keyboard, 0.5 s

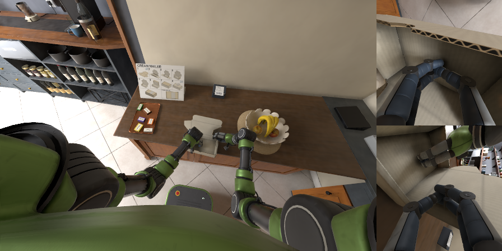R 184 807 391, -76 50 42, -44 -87 24, 0, tips 0 3 141, 12 -1 143, -12 -4 142. L 85 907 376, 48 88 8, -87 45 21, 0, tips 0 -4 139, 12 0 143, -12 1 144. Base. Camera 925, 0 86 51, 100 0 0

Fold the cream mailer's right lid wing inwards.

R> a1 f2 w8 e1 thumb 0 3 -3 index 0 -1 -1 middle 0 -3 -1
